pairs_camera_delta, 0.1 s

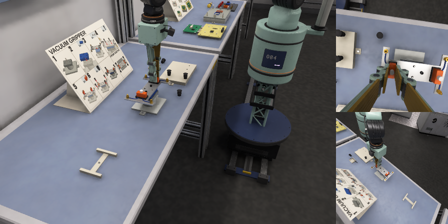R -59 -159 1178, -1 81 58, -35 54 -76, 17. Base. Camera 682, 0 -81 -59

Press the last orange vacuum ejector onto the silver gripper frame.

position x=+1 y=+2 z=+1 rotation rx=-0.1 ry=+0.0 rz=+0.0 grip=+10 | base forward=+0 left=+0 turn_left=+0.0
